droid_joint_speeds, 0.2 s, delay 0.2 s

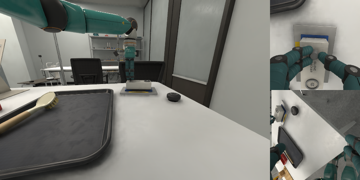R joints 135 115 -99 124 -50 57 -42, 437 -258 963, 23 60 -77, -27 -72 -64, 109, tips 0 -64 145, 12 63 146, -12 62 147. L joints 105 55 -63 62 -95 95 50, 654 257 834, 0 0 -100, 94 33 0, 9, tips 0 14 145, 12 -12 147, -12 -12 147. Torso joints 357. Base. Head 22 17. Camera 178 35 923, 88 36 -30, 38 -93 0

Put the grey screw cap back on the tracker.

[0.00, 0.00, 0.00, 0.00, 0.00, 0.00, 0.00, 0.13, 0.000, 0.000, 0.000, 0.000, 0.000, 0.000, 0.000, 0.000, 0.000, -0.01, 0.00, 0.00, 0.00, 0.00, -0.01, 0.00, 1.00, 0.000, 0.000, 0.000, 0.000, 0.000, 0.000, 0.000, 0.000, 0.000, 0.000, 0.000, 0.000, 0.00, 0.00, 0.00]
